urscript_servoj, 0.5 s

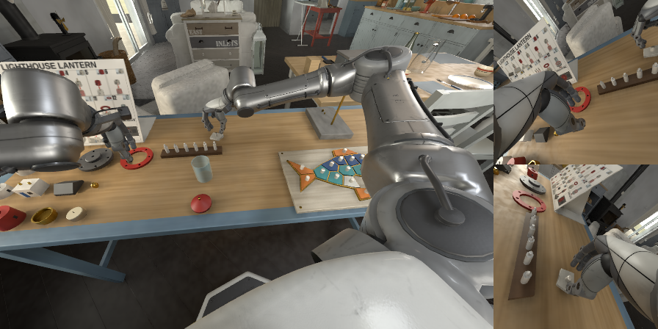R joints 81 66 -86 112 65 -39 41, 688 -164 31, 6 4 -100, 79 60 7, 35, tips 14 25 134, 25 76 135, 7 76 135, -11 44 71. L joints 95 63 -86 134 60 -78 98, 584 119 109, 0 0 -100, -100 0 0, 35, tips 14 -25 134, 25 -76 135, 7 -76 135, -11 -43 71. Torso joints 555. Base. Head -26 48. Camera 126 -35 438, 60 -29 -74, -44 -90 0
servoj([1.4203, 1.1466, -1.4980, 1.9619, 1.1371, -0.6886, 0.7090]) # right
rq_move(169) # right
set_thumb([0.014, 0.025, 0.134]) # right
set_index([0.025, 0.076, 0.135]) # right
set_middle([0.007, 0.076, 0.135]) # right
set_ring([-0.011, 0.044, 0.071]) # right
servoj([1.6514, 1.0965, -1.4936, 2.3404, 1.0421, -1.3653, 1.7039]) # left
rq_move(168) # left
set_thumb([0.014, -0.025, 0.134]) # left
set_index([0.025, -0.076, 0.135]) # left
set_middle([0.007, -0.076, 0.135]) # left
set_ring([-0.011, -0.043, 0.071]) # left
set_torso([0.555])
set_base([0.000, 0.000, 0.0000])
set_head([-0.4517, 0.8363])

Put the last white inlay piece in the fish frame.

servoj([1.3827, 1.1360, -1.5007, 1.9514, 1.0943, -0.6714, 0.7193]) # right
rq_move(207) # right
set_thumb([0.015, 0.031, 0.134]) # right
set_index([0.025, 0.066, 0.135]) # right
set_middle([0.007, 0.066, 0.135]) # right
rq_move(167) # left
set_index([0.026, -0.077, 0.136]) # left
set_middle([0.007, -0.075, 0.135]) # left
set_ring([-0.011, -0.044, 0.071]) # left
set_base([0.000, 0.000, -0.0003])
